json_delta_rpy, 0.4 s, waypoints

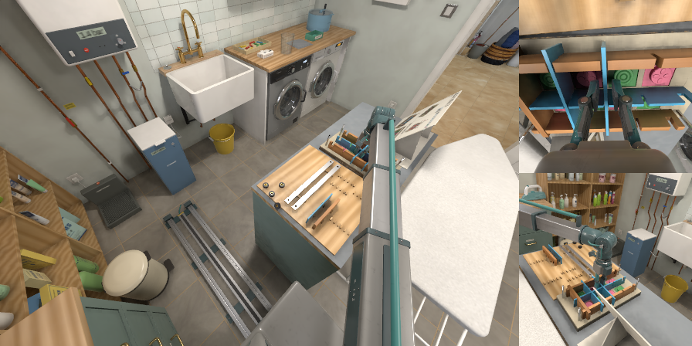R 847 370 908, 0 0 -100, 3 100 0, 20. Base. Camera 6 225 1613, 42 45 -79, 73 -68 0

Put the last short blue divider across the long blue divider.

{"arm": {"position": {"x": -17.3, "y": -1.9, "z": 34.7}, "rotation": {"roll": -0.4, "pitch": 0.2, "yaw": 0.0}, "grip": 0.22}, "base": {"forward": 0.0, "left": -0.1, "turn_left": 0.0}}
